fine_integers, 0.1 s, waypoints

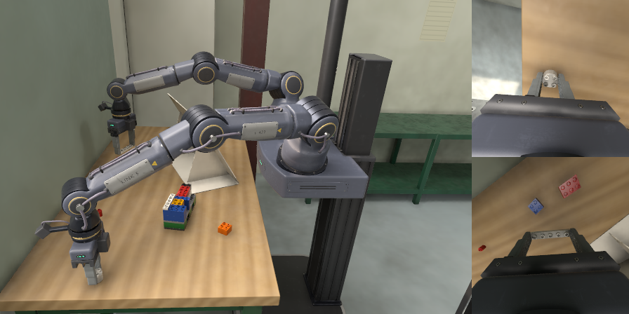R 684 -93 917, 0 0 -100, -38 -92 0, 79. L 633 454 819, -1 0 -100, 8 -100 0, 30. Base. Camera 347 1070 1439, -7 -90 -43, -100 6 4
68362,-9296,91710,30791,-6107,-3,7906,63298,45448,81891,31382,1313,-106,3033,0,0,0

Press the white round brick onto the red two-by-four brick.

68339,-9342,91719,30777,-6238,30,6909,63478,45523,81874,31369,1288,-51,27,70,-39,-3
